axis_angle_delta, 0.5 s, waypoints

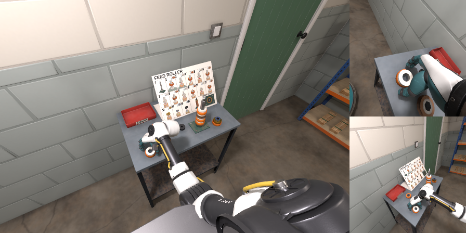R 509 -111 32, -8 9 -99, 76 64 0, 76, tips 14 1 125, 24 91 125, 6 94 125, -10 41 63, -22 39 56. Base. Head -26 46. Camera 65 -38 753, 61 -31 -73, -45 -90 0

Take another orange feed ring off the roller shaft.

position: 0.2 -0.2 0.3; rotation: -0.10 -0.14 -0.98 0.6; gripper: 7.5; thumb: 0.0 0.1 0.0; index: 0.0 0.0 0.0; middle: 0.0 -0.2 0.0; ring: 0.0 -0.1 0.3; little: 0.0 0.0 0.3
base: 0.0 0.0 0.0
